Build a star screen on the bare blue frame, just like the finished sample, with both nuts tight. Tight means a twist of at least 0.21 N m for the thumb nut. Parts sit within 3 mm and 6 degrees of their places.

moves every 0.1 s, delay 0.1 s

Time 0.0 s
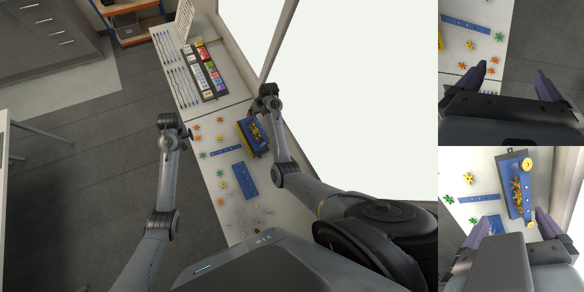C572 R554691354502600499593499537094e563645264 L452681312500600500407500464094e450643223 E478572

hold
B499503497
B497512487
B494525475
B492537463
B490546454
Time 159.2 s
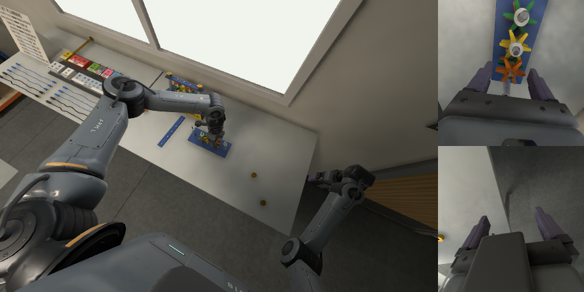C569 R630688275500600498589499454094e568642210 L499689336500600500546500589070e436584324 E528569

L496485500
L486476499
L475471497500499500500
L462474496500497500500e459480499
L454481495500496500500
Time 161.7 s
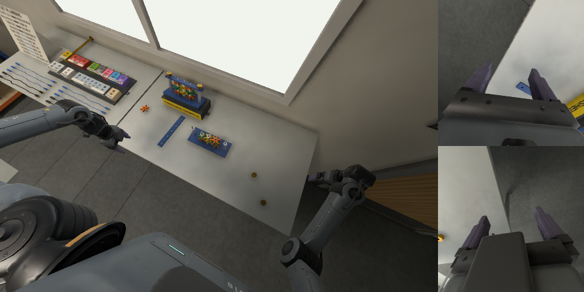C569 R630687275500600498589499454094e568642210 L375681326501600500512500599075e355566272 E528569

L448509496500496501500
L448509495500496501500
L448509495501495500500
L447509495501495500500
L448510495500496500500
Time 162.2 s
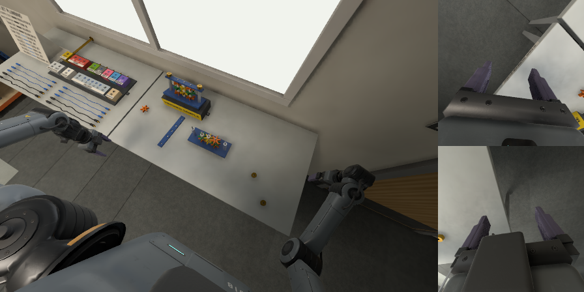C569 R630688275500600498589499454094e567642210 L346687323501600500504500600075e354565270 E528569

L450512495500496500500
L450512496500495501500
L451512496500495501500
L457512498501496501500
L465513498501497501500
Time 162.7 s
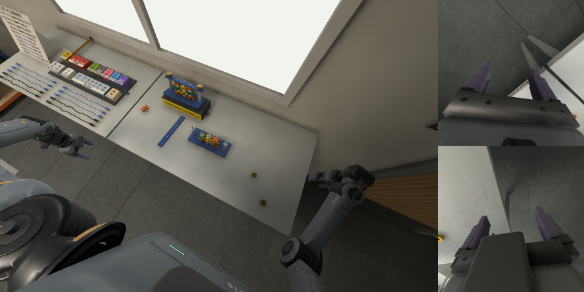C569 R630688275500600498589499454094e568642210 L319693321500600500495500600075e358570279 E528569

L479512498
L491509497500499500500e505514504
L496505498
hold
hold
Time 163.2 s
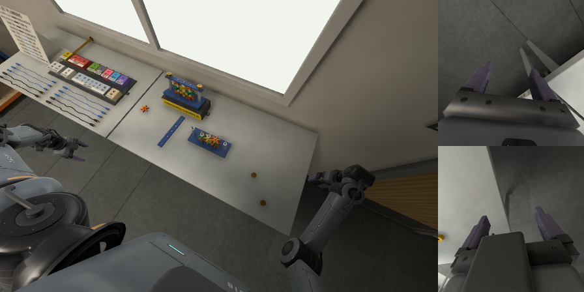C569 R630688275500600498589499454094e567642210 L310698320500600500493500600075e363578286 E528569

hold
B501500499
B507501491
B517503475
B529505458
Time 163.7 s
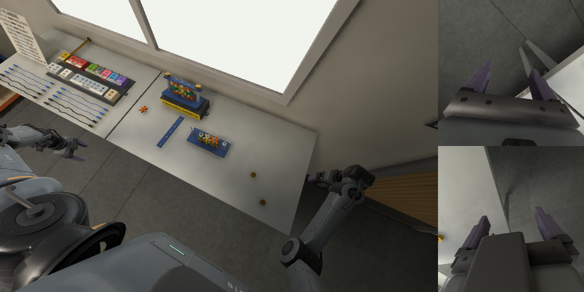C569 R630688274500600498588499453094e568642210 L311698322500600500494500600075e363577286 E528569

B539505445
B545504437
B546505435
B543506439
B536505448
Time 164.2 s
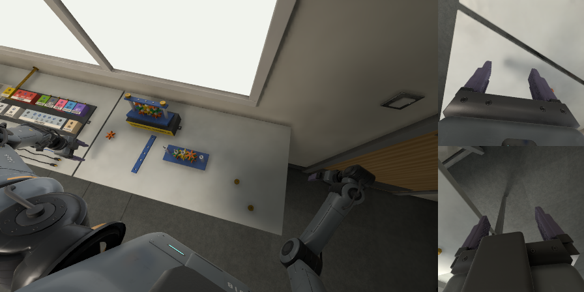C568 R631689272501600499588499452094e566643207 L313699324500600500495500600075e361579282 E528569

B527504461
B515503478
hold
hold
hold
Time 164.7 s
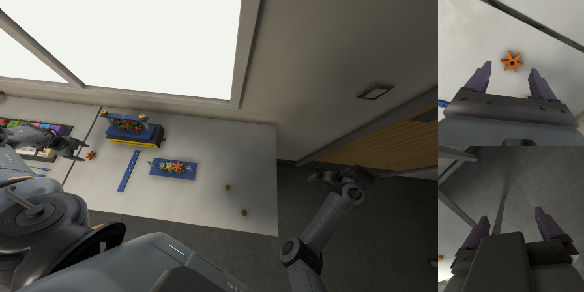C569 R628688275500600499590499455094e567642209 L307698314500600500491500600075e360578281 E528569

hold
hold
hold
hold
R502499499
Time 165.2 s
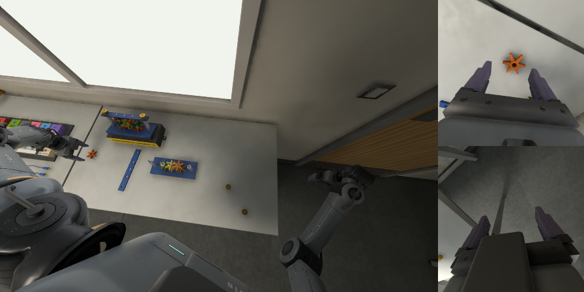C569 R628688275500600498589499455094e567642209 L308698315500600500491500600075e360578281 E528569

R512497493499501498500
R529492483497502495500
R546485471495503491500
R559477461494504488500
R564471456494505487500
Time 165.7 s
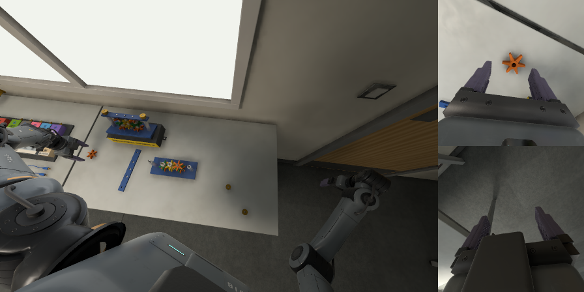C569 R643683266510599493587487453094e574641205 L308698315500600500491500600075e360578281 E528569

R561468457494505488500
R550469463495504490500
R535476473496502492500
R518487486497501496500
R505497496
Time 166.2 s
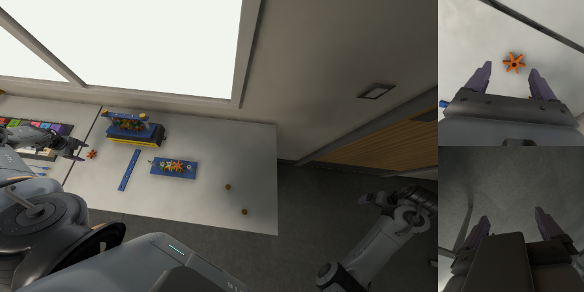C569 R670669247528595483579467449094e590635195 L308698315500600500491500600075e360578281 E528569

hold
R499500500500500499500
R500500500
L500502501
L501508503
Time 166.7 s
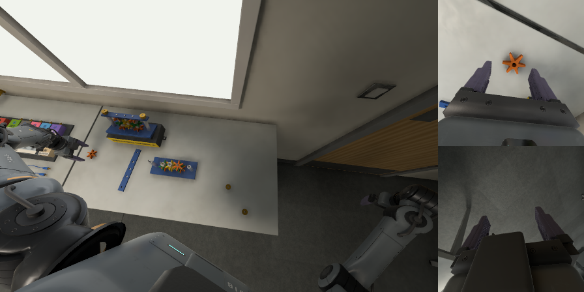C569 R670668247529594482579466449094e591634194 L307698315500600500491500600075e360578281 E528569

L502515504
L502523505
L501525504500500500488
L501521501
L499513500
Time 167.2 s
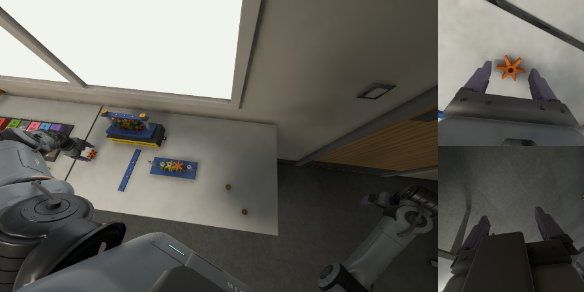C569 R670668247529594482579466449094e591634194 L308708317500600500491500600075e365591282 E528569

hold
hold
L500500501501500500490
hold
hold
